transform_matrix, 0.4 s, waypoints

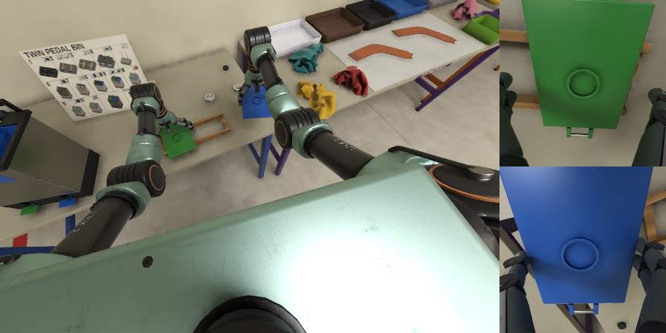R 656 -200 147, 0 -2 -100, 20 98 -2, 126, tips 0 -76 145, 12 69 146, -12 68 146. L 642 190 53, 2 0 -100, -19 98 -1, 126, tips 0 88 137, 12 -88 138, -12 -88 138. Base. Camera 113 -17 694, 40 -11 -91, -27 -96 0
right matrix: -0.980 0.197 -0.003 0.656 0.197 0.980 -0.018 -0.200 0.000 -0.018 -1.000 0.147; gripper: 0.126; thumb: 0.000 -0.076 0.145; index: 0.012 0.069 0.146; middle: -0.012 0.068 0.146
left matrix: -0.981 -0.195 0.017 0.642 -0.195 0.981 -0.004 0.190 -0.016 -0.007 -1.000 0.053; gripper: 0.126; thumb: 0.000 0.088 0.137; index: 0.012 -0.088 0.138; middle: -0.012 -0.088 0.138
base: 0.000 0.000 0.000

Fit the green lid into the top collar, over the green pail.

right matrix: -0.980 0.197 -0.003 0.656 0.197 0.980 -0.018 -0.200 0.000 -0.018 -1.000 0.148; gripper: 0.112; thumb: 0.000 -0.054 0.151; index: 0.012 0.052 0.149; middle: -0.012 0.053 0.149
left matrix: -0.982 -0.190 -0.001 0.646 -0.190 0.982 0.001 0.191 0.001 0.001 -1.000 0.041; thumb: 0.000 0.080 0.142; index: 0.012 -0.081 0.143; middle: -0.012 -0.083 0.141
